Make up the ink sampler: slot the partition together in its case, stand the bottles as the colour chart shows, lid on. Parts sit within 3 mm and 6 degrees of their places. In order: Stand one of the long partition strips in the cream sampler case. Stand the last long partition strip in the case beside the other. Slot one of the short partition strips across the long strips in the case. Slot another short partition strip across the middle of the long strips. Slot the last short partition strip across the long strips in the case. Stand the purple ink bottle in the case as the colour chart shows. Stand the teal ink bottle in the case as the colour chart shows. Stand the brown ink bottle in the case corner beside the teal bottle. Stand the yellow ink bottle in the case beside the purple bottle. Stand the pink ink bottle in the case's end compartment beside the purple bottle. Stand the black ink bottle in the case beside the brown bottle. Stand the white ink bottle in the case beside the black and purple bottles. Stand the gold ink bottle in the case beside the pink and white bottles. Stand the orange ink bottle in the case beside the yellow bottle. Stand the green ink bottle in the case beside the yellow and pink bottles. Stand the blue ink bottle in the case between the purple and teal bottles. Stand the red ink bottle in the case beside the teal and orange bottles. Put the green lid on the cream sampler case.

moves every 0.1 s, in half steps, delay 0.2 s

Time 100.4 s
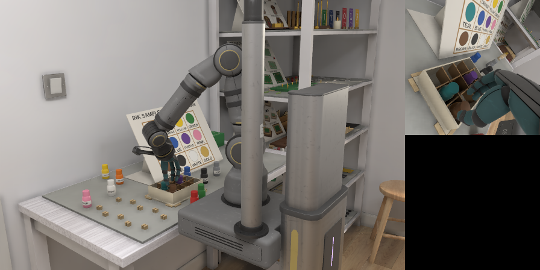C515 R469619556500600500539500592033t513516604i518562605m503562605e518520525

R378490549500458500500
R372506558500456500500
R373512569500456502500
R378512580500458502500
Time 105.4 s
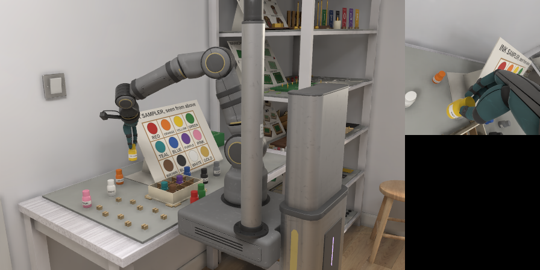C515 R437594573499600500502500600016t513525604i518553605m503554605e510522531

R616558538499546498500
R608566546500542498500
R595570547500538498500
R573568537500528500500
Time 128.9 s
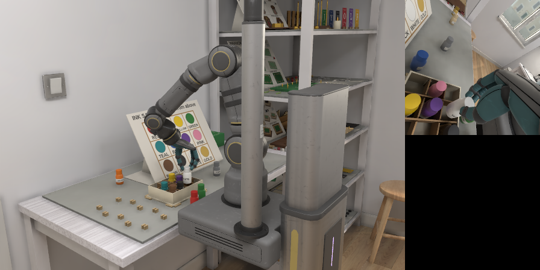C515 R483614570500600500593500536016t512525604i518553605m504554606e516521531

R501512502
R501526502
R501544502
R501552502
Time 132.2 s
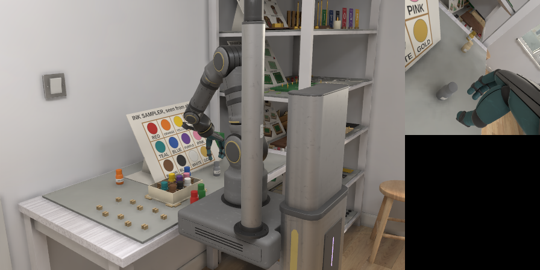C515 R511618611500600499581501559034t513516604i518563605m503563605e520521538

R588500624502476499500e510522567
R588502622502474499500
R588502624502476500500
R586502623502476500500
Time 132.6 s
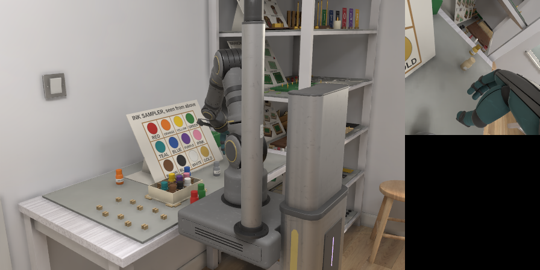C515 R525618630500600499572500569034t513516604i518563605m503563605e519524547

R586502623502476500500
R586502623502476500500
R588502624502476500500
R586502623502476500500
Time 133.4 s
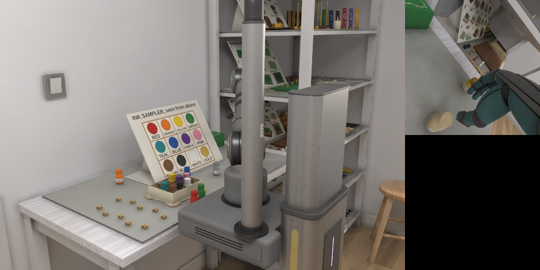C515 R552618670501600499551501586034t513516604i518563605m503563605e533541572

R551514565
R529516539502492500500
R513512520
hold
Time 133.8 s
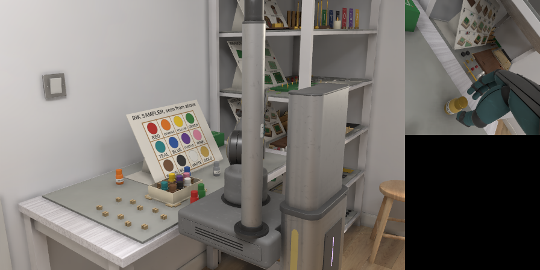C515 R563619684500600499542500591034t513516604i518563605m503563605e543559582

hold
hold
hold
R498500500
hold
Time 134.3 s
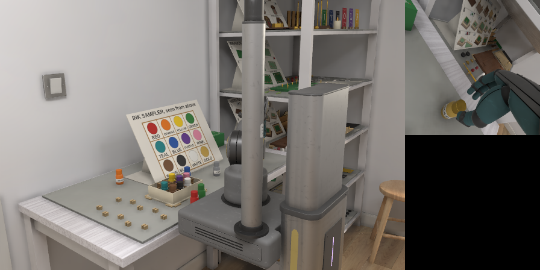C515 R564621686500600500541500591034t513516604i518563605m503563605e544565584

R498506500t500505500i500495500m501494500
R500516502t500511500i500489500m501489500
R500528502t500504500i500498500m500498500
R500534502i500499500m500498500
R500530500t500503500i500496500m500497500
R500518500i500495500
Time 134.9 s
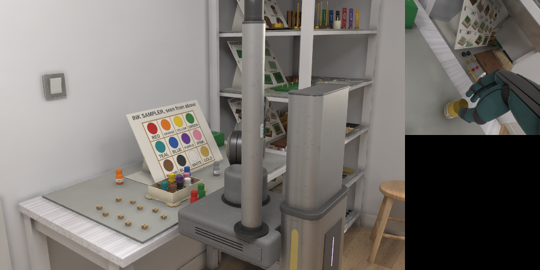C515 R564623686500600500541500591020t513523604i518556605m504555606e544566584

hold
Rt500503499m500499499
R498496500t501508497i499495498m500497498
R498480500t501513496i499492497m500496498
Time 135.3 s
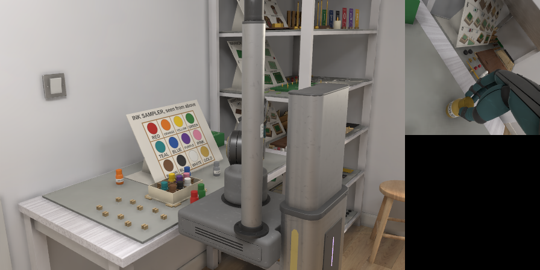C515 R564626686500600500541500591018t513523605i518554606m504554606e544567585

R494454492500502500500
R488422481500504500500t501513497i500492498m500495499
R474408456500508500500
R457416427500512500500e480370435
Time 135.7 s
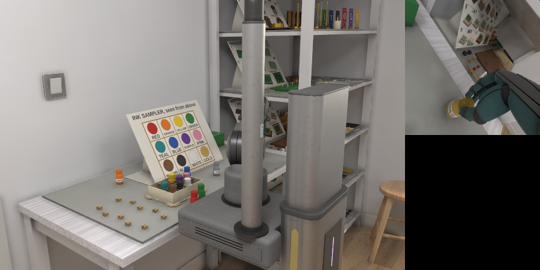C515 R564623686500600500541500591016t513524604i518553605m503553605e544566584

R443438399500516500500
R436464380500518500500
R432484371500520500500
R429496368498522501500
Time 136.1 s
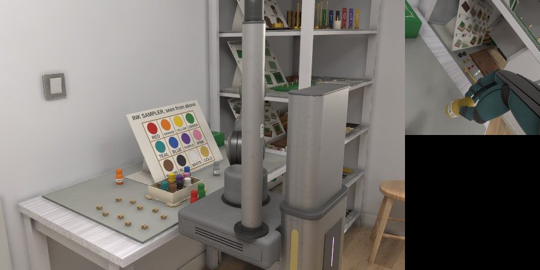C515 R557610675500600501547499588016t513525604i518553605m503553606e541547576

R427500368498524501500
R426500370498524501500
R424500371498524501500
R423500373498522500500
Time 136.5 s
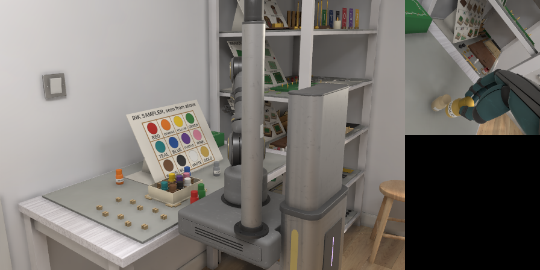C515 R546609654500600501557499582016t513525604i518553605m503553606e531531561

R421500372498522500500
R421500374498524500500
R418500376498524500500
R416500377498526500500
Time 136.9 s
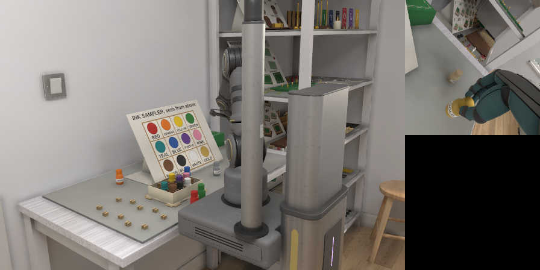C515 R534609633500600501567499574016t513525604i518553605m503553606e526523546

R413500381498526500500
R411500382498526500500
R408500385498528500500
R405500389498528500500
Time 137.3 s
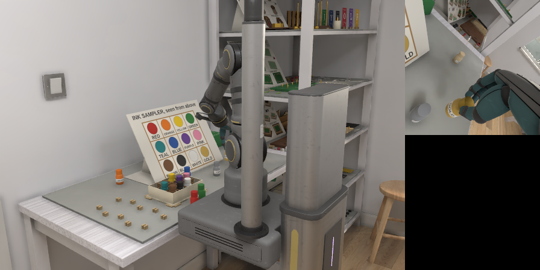C515 R520609613500600501577500564016t513525604i518553605m503553606e526520533

R400500392498530500500
R397500393498530500500
R398502397498530500500
R403506403498528500500
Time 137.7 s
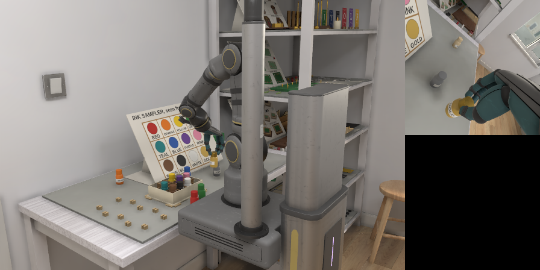C515 R505609595500600501586500551016t513525604i518553605m503553606e526519528

R421516420496524499500
R446528447
R470530472498508501500
Rt500512496m500495497
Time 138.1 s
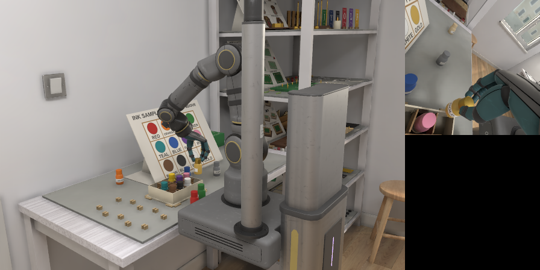C515 R491611580500600501593499538016t513525604i518553605m503553606e522520529

R495510497
hold
hold
hold
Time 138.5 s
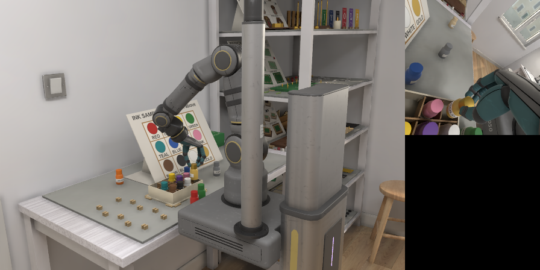C515 R489614577500600500593500536016t513525604i518553605m503553605e519520532

R501512502
R501528504
R501544504
R501554502
R502548500e479510534
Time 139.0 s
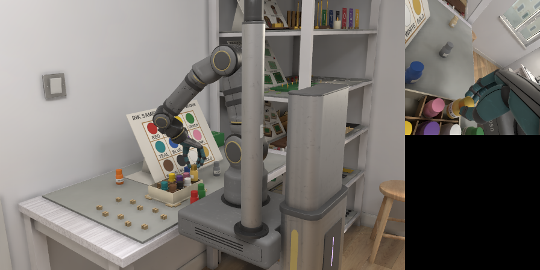C515 R489616577500600500593500536016t513525604i518553605m503553605e518521533

R500538500e484508529
Re491506518
R500510502
hold
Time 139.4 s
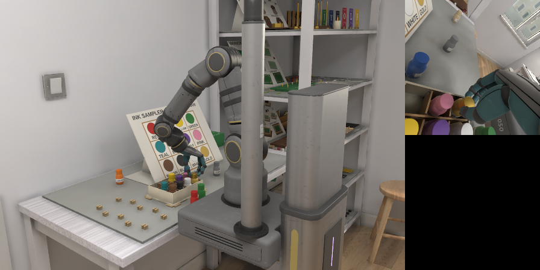C515 R489624578500600500593500536016t513525604i518553605m503553605e514522538

hold
Rt500509497i499494498m501497499
Rt500503500i500498500m500499500
Rt500499500i500501500m500501500
Rt500499500i500502500
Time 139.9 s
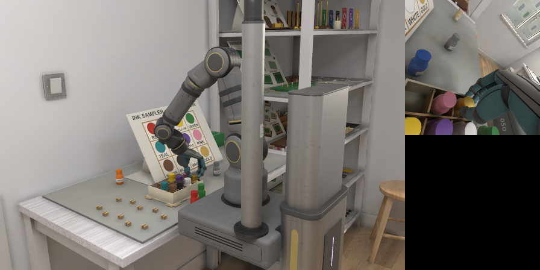C515 R489625578500600500593500536016t512524604i518553605m503553605e514522539

Rt500499500i500502500m500502500
R500498500t500498500i500503500m500503500
R500486500t500494500i500506500m500506500
R496470499500498500500t501493500i500507500m500507500
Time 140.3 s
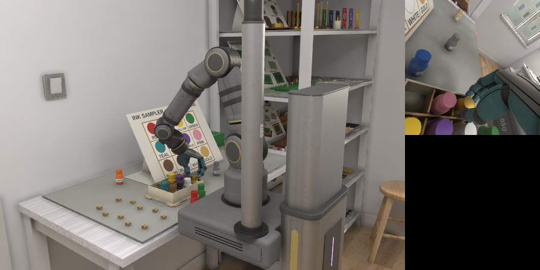C515 R489625578500600500593500536020t512522604i518555606m503555605e514522539

R476450496500490500500t501495500
R453436492500478500500
R427432485500468500500
R410434481498460500500
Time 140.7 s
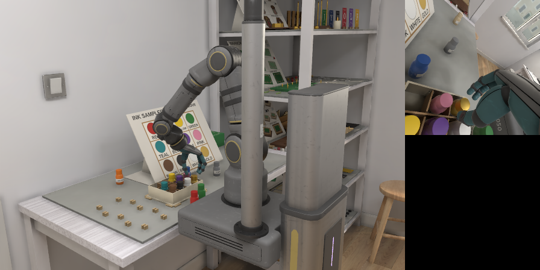C515 R487620577499600500592500538033t513516604i518562606m503562605e515522536

R398438478498454500500
R392440477500452500500
R392440477500452500500
R392440478500452500500
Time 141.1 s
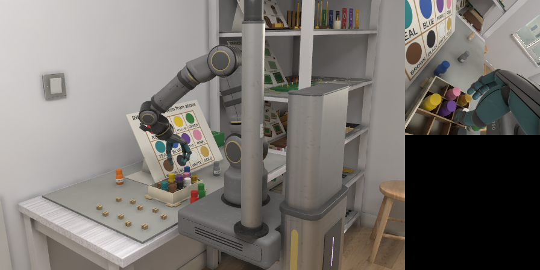C515 R473609574500600500582500558034t513516604i518563606m503563605e516521533

R394442479500452500500
R395444481500450500500
R400454489500450500500
R405466498500452500500
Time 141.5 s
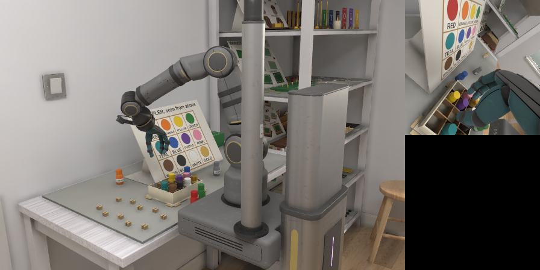C515 R455599570500600500563500578034t513516604i518563606m503563605e512522534

R414482515500452502500
R423498528500452502500
R433516545500452502500
R442532557501452502500
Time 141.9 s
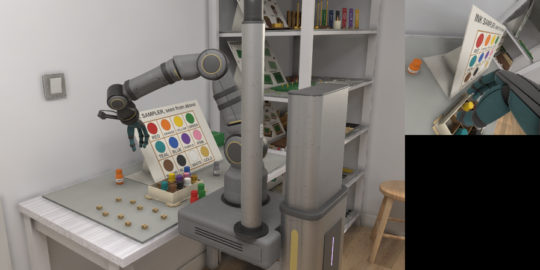C515 R440594570501600500540500592034t513516604i518563606m503563605e507524536

R447544569501450502500
R450550574500450502500
R451552576500450502500
R453554577500452502500e483528549
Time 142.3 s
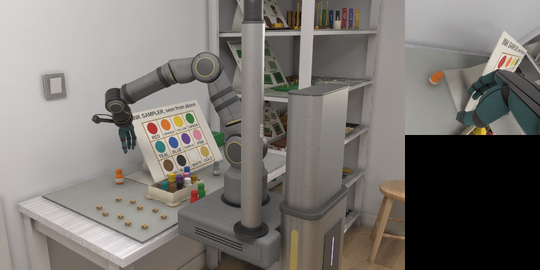C515 R430599579500600500513500599034t513516604i518563606m503563605e503527540

R453554577501452502500
R454556575501452502500
R457560572500454502500
R461562562500460502500
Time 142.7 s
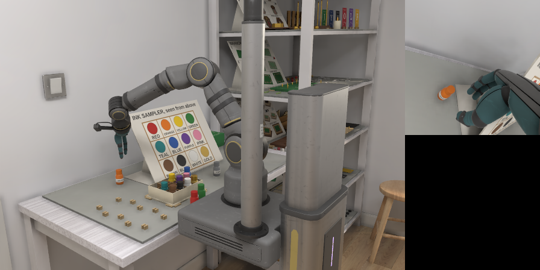C515 R422608590501600500486500599034t513516604i518563606m503563605e499531547

R474560545500472502500
R487552528
R497534514
R499518504
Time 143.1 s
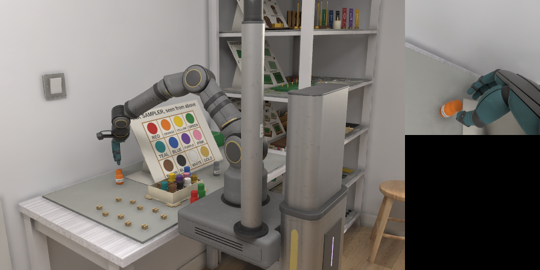C515 R416617599500600500466501594034t513516604i518563606m503563605e496537554

hold
hold
hold
hold
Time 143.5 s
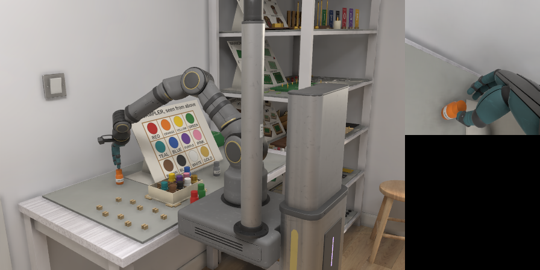C515 R415621600500600500465500594034t513516604i518563606m503563605e495539556

R502512500t500506500i500494500m500495500
R502524500t500511500m500490500
R502534500t500505500i500494500m500493500
R501534502t500504500i500494500m500495500
R500524502t500499500i500498500m501500500
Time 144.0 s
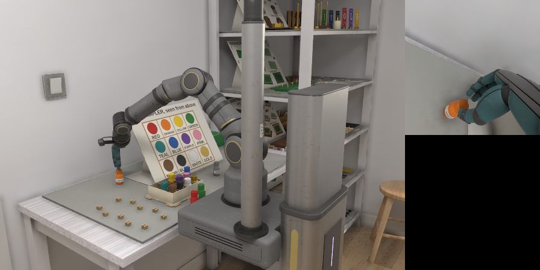C515 R415623600500600500465500594022t513522605i518558606m503556605e494540556

R500512500500498500500t500504499i500497499m500499500
Rt501510497i499495498m500497499
R502500500t501513496i499492497m500495498
R502488500
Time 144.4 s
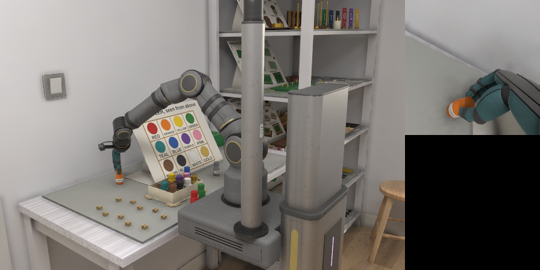C515 R415627600500600500464500593018t513523604i518554605m503555605e493541556

R505470497i500492498m501495498
R516446479t500509498i500494499
R529428458t500507499i500495499m500496499
R544418435
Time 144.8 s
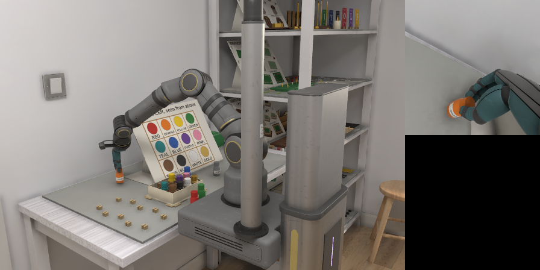C515 R416624600500600500464500593016t513525604i518553605m503554605e493540556

R556414419t501509498
R562414411t501511497
R567414408t501512496i499494498m501495498
R571418407i499493498
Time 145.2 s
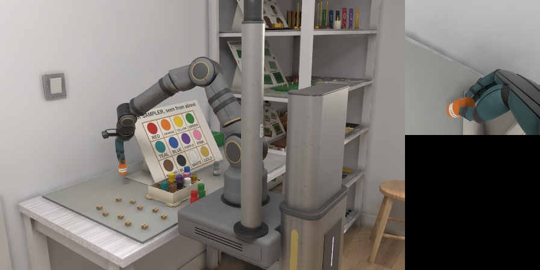C515 R422611590499600500464500593017t513524604i518553605m503554605e501531549

R579426411
R594450425m500495498
R609480445
R617520478
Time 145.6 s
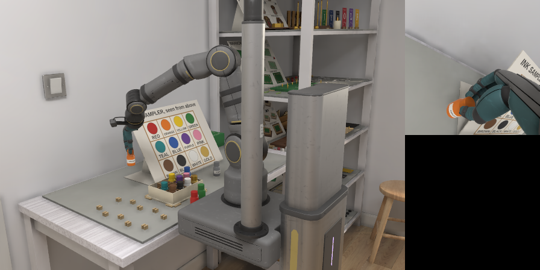C515 R434598575499600500464499593016t513525604i517553605m504554605e514521534

R616552505
R604572522
R589580525
R559572519
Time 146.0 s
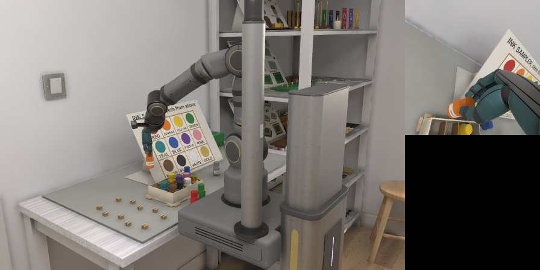C515 R452602571499600500464500593016t513525604i517553605m503554605e527519519

R532558510
R514538503
Rt500507498i500496498m500496498
hold
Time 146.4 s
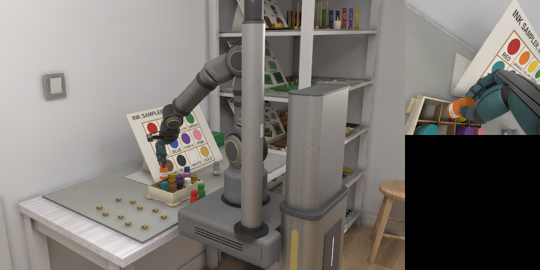C515 R462613574500600500464500593016t513525604i517553605m503554605e528519518

Rt500508498i500496499
Rm500497499
hold
R500506502
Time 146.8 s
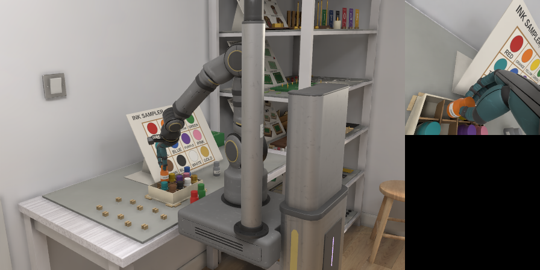C515 R462614574500600500464500593017t513524604i518553605m503554605e527519519

R500518502
R500536502
R500550502
R500552502
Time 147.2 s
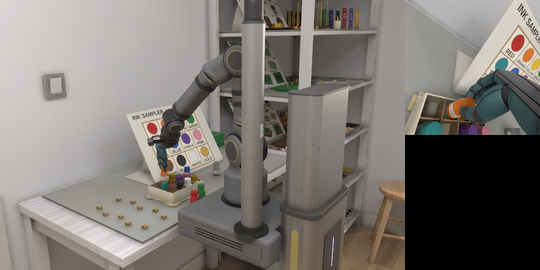C515 R462616574500600500464500593017t513525604i518553605m503554605e526519520

R500544502
R500530500
hold
hold
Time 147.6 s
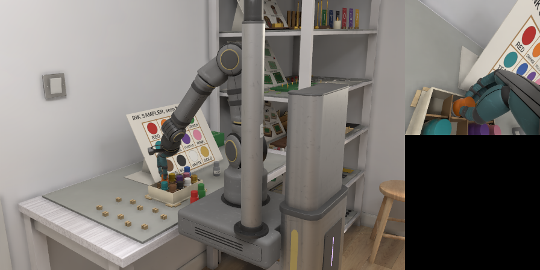C515 R462624574500600500464500593017t513525604i518553605m503554605e522519527

hold
R500500502
hold
Rt500506499i500497499
R500500502500502500500t500502500i500499500m500499500
Rt500499500i500501500m500501500
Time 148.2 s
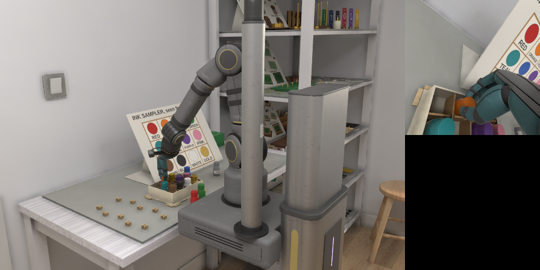C515 R462625574500600500464500593017t513525604i518553605m503554605e521519529

Rt500499500i500502500m500502500
Rt500498500i500502500m500502500
Rt500498500i500503500m500503500
R500498502t500495500i500506500m500506500
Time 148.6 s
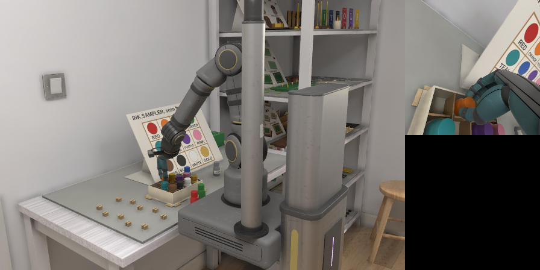C515 R462625574500600500465500594020t513522604i518555605m503556605e521519529

R501488502t500494500i500507500m500506500
R501476502
R501466502m501502500
R500464500
R498474500
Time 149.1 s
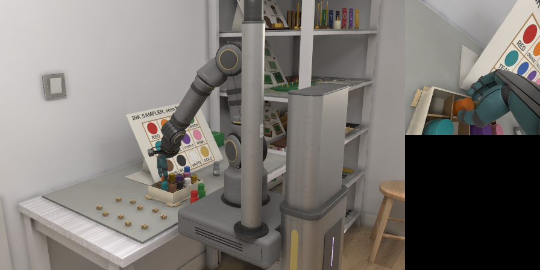C515 R462624574500600500465500594032t512517604i518562605m503562605e522519527

R498486500500498500500
R500494502
hold
hold
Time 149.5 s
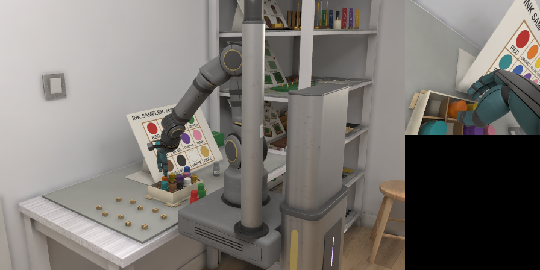C515 R462619574500600500465500594034t512516604i518563605m504563605e524519523

hold
R500496502
R500484502e497484495
R500464502e497466495
R500446502e500450494
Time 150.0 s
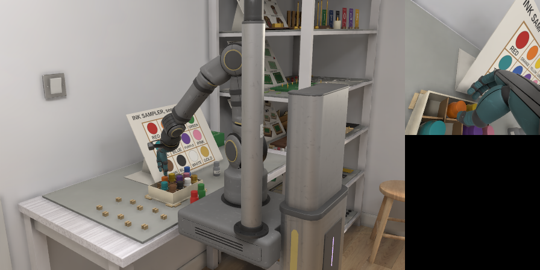C515 R462619574500600500464500593034t512516604i518563605m504563605e524519522

R500434500e505444489
R500434500e504444491
R500440500e503444497
R500448502e499444504
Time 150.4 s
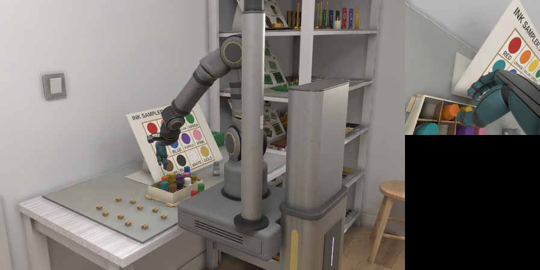C515 R462611574500600500464500593034t512516604i518563605m504563605e524512521

R501460502e495446513
R501476502
hold
hold
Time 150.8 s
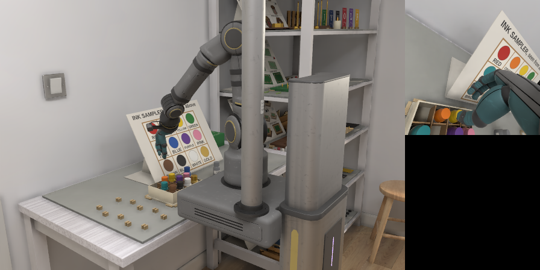C515 R462602574500600500464500593034t512516604i518563605m504563605e525503521

hold
hold
B501497500
B502489500
B503478500
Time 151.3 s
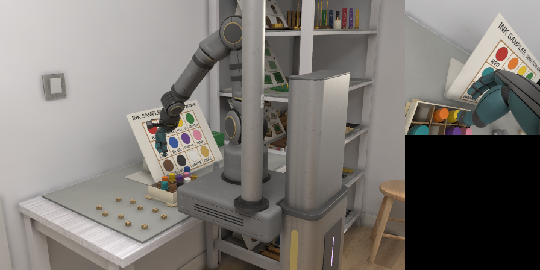C515 R462601574500600500464500593034t512516604i518563605m504563605e524501522

B504467500
B506458501
B507450501
B508444501
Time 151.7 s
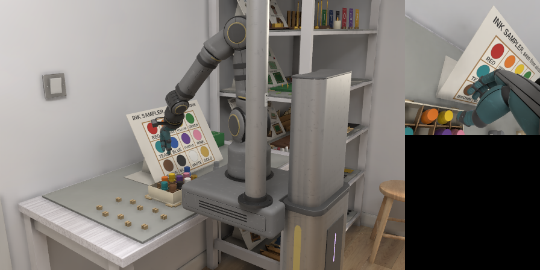C515 R466601581500600500464500593034t512516604i518563605m504563605e529501530

B508439500
B509435500
B509433501
B509434501
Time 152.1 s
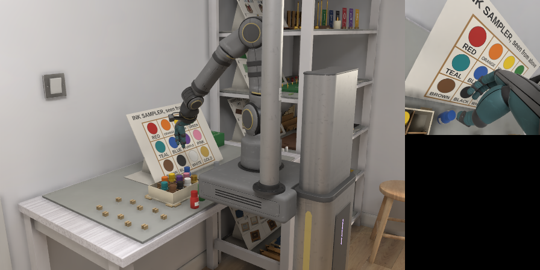C515 R479601602500600500464500593034t512516604i518563605m504563605e541501550

B509436501
B509439501
B508444500
B507451500
